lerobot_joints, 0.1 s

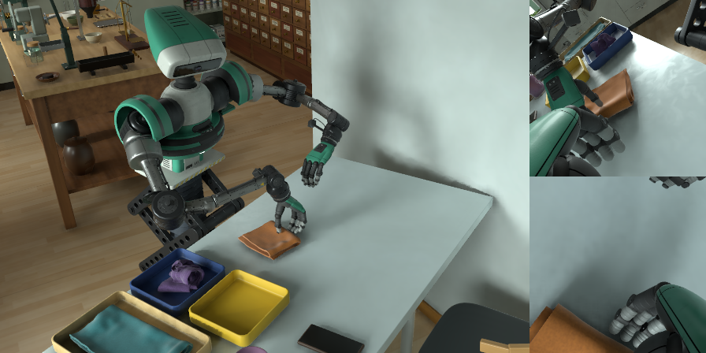R joints 57 28 -66 101 59 -77 -10, 437 -5 33, -8 -26 -96, 29 92 -27, 34, tips 15 22 124, 21 71 125, 4 72 125, -12 72 122, -27 74 109. L joints 41 67 -40 108 112 -73 -71, 406 210 106, -2 -14 -99, 10 99 -14, 46, tips 15 -16 124, 21 -77 125, 4 -77 125, -13 -78 122, -27 -79 110. Torso joints 229. Base. Camera 1377 -1274 1075, -55 69 -47, 80 60 -6
{"right_j1.pos": 57.2, "right_j2.pos": 27.8, "right_j3.pos": -65.6, "right_j4.pos": 100.8, "right_j5.pos": 58.6, "right_j6.pos": -77.2, "right_j7.pos": -10.1, "right_grip.pos": 36, "right_thumb_x.pos": 14.9, "right_thumb_y.pos": 22.3, "right_thumb_z.pos": 124.1, "right_index_x.pos": 20.9, "right_index_y.pos": 71.3, "right_index_z.pos": 125.2, "right_middle_x.pos": 4.1, "right_middle_y.pos": 71.7, "right_middle_z.pos": 125.0, "right_ring_x.pos": -12.4, "right_ring_y.pos": 71.9, "right_ring_z.pos": 121.8, "right_little_x.pos": -27.2, "right_little_y.pos": 74.4, "right_little_z.pos": 109.5, "left_j1.pos": 40.7, "left_j2.pos": 67.4, "left_j3.pos": -40.2, "left_j4.pos": 107.6, "left_j5.pos": 112.3, "left_j6.pos": -73.1, "left_j7.pos": -70.9, "left_grip.pos": 47, "left_thumb_x.pos": 15.1, "left_thumb_y.pos": -16.4, "left_thumb_z.pos": 124.1, "left_index_x.pos": 21.1, "left_index_y.pos": -76.9, "left_index_z.pos": 125.3, "left_middle_x.pos": 3.6, "left_middle_y.pos": -77.0, "left_middle_z.pos": 125.3, "left_ring_x.pos": -12.5, "left_ring_y.pos": -77.5, "left_ring_z.pos": 121.8, "left_little_x.pos": -27.4, "left_little_y.pos": -79.4, "left_little_z.pos": 109.6, "t1.pos": 229.5, "forward.pos": 0.0, "left.pos": 0.0, "turn_left.pos": 0.0}

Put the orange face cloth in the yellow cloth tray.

{"right_j1.pos": 56.7, "right_j2.pos": 27.7, "right_j3.pos": -65.9, "right_j4.pos": 100.3, "right_j5.pos": 58.1, "right_j6.pos": -76.5, "right_j7.pos": -10.4, "right_grip.pos": 36, "right_thumb_x.pos": 15.0, "right_thumb_y.pos": 22.2, "right_thumb_z.pos": 124.1, "right_index_x.pos": 21.2, "right_index_y.pos": 71.4, "right_index_z.pos": 125.2, "right_middle_x.pos": 4.1, "right_middle_y.pos": 71.6, "right_middle_z.pos": 125.0, "right_ring_x.pos": -12.5, "right_ring_y.pos": 72.6, "right_ring_z.pos": 121.9, "right_little_x.pos": -27.2, "right_little_y.pos": 74.7, "right_little_z.pos": 109.5, "left_j1.pos": 40.7, "left_j2.pos": 67.3, "left_j3.pos": -40.3, "left_j4.pos": 107.5, "left_j5.pos": 112.2, "left_j6.pos": -73.1, "left_j7.pos": -70.9, "left_grip.pos": 48, "left_thumb_x.pos": 15.1, "left_thumb_y.pos": -16.4, "left_thumb_z.pos": 124.0, "left_index_x.pos": 21.1, "left_index_y.pos": -76.4, "left_index_z.pos": 125.3, "left_middle_x.pos": 3.6, "left_middle_y.pos": -76.4, "left_middle_z.pos": 125.2, "left_ring_x.pos": -12.6, "left_ring_y.pos": -77.0, "left_ring_z.pos": 121.9, "left_little_x.pos": -27.4, "left_little_y.pos": -79.0, "left_little_z.pos": 109.5, "t1.pos": 229.5, "forward.pos": 0.2, "left.pos": 0.0, "turn_left.pos": 0.0}
